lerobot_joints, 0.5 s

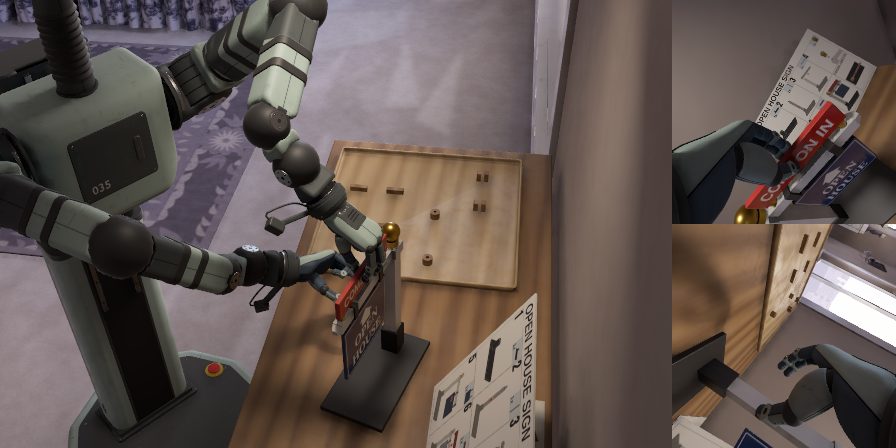R joints 91 -16 42 89 -21 40 -145, 436 251 870, 84 34 -42, -37 93 0, 51, tips 13 7 105, 20 71 105, 5 71 105, -9 34 55. L joints 135 20 48 107 65 5 8, 548 176 1042, 4 5 -100, -94 -35 -5, 3, tips 12 -32 104, 20 -48 105, 5 -47 105, -8 -36 46. Torso joints 738. Base. Camera 1237 -424 1918, -59 48 -65, 66 75 -5
{"right_j1.pos": 90.7, "right_j2.pos": -16.0, "right_j3.pos": 42.4, "right_j4.pos": 88.8, "right_j5.pos": -20.6, "right_j6.pos": 40.1, "right_j7.pos": -145.0, "right_grip.pos": 63, "right_thumb_x.pos": 12.7, "right_thumb_y.pos": 7.5, "right_thumb_z.pos": 104.6, "right_index_x.pos": 19.9, "right_index_y.pos": 70.6, "right_index_z.pos": 105.1, "right_middle_x.pos": 5.3, "right_middle_y.pos": 70.9, "right_middle_z.pos": 105.0, "right_ring_x.pos": -8.5, "right_ring_y.pos": 34.0, "right_ring_z.pos": 55.4, "left_j1.pos": 135.5, "left_j2.pos": 20.0, "left_j3.pos": 48.3, "left_j4.pos": 106.6, "left_j5.pos": 65.0, "left_j6.pos": 5.4, "left_j7.pos": 8.5, "left_grip.pos": 4, "left_thumb_x.pos": 12.5, "left_thumb_y.pos": -32.0, "left_thumb_z.pos": 104.5, "left_index_x.pos": 19.5, "left_index_y.pos": -47.6, "left_index_z.pos": 105.2, "left_middle_x.pos": 5.2, "left_middle_y.pos": -47.4, "left_middle_z.pos": 105.4, "left_ring_x.pos": -8.5, "left_ring_y.pos": -35.9, "left_ring_z.pos": 46.5, "t1.pos": 738.5, "forward.pos": 0.0, "left.pos": 0.0, "turn_left.pos": 0.0}

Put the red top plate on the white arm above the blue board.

{"right_j1.pos": 90.7, "right_j2.pos": -16.1, "right_j3.pos": 42.4, "right_j4.pos": 88.8, "right_j5.pos": -20.6, "right_j6.pos": 40.1, "right_j7.pos": -145.0, "right_grip.pos": 63, "right_thumb_x.pos": 12.7, "right_thumb_y.pos": 7.5, "right_thumb_z.pos": 104.6, "right_index_x.pos": 20.0, "right_index_y.pos": 69.9, "right_index_z.pos": 105.3, "right_middle_x.pos": 5.3, "right_middle_y.pos": 71.0, "right_middle_z.pos": 105.0, "right_ring_x.pos": -8.5, "right_ring_y.pos": 34.0, "right_ring_z.pos": 55.5, "left_j1.pos": 135.4, "left_j2.pos": 20.0, "left_j3.pos": 48.2, "left_j4.pos": 106.7, "left_j5.pos": 64.9, "left_j6.pos": 5.5, "left_j7.pos": 8.5, "left_grip.pos": 0, "left_thumb_x.pos": 11.6, "left_thumb_y.pos": -31.9, "left_thumb_z.pos": 104.5, "left_index_x.pos": 19.5, "left_index_y.pos": -47.6, "left_index_z.pos": 106.2, "left_middle_x.pos": 5.2, "left_middle_y.pos": -46.3, "left_middle_z.pos": 105.4, "left_ring_x.pos": -8.5, "left_ring_y.pos": -35.4, "left_ring_z.pos": 46.8, "t1.pos": 738.5, "forward.pos": 0.0, "left.pos": -0.1, "turn_left.pos": 0.0}
